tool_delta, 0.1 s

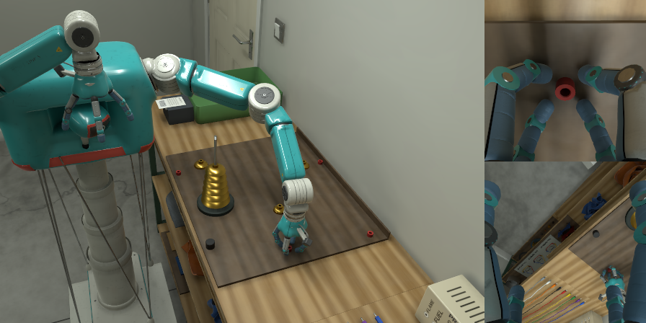R -316 545 878, 0 100 0, 94 0 33, 126, tips 0 -73 123, 72 0 123, 0 72 123, -72 0 123. L 173 974 897, 0 100 0, -41 0 -91, 35, tips 0 24 123, 24 0 123, 0 -24 123, -24 0 123. Base. Camera 998, 2 60 80, 100 -3 0

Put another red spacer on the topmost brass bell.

R500500500t500500500m500500500 L500500501500500500494t500496500i495500500m500505500r505500500
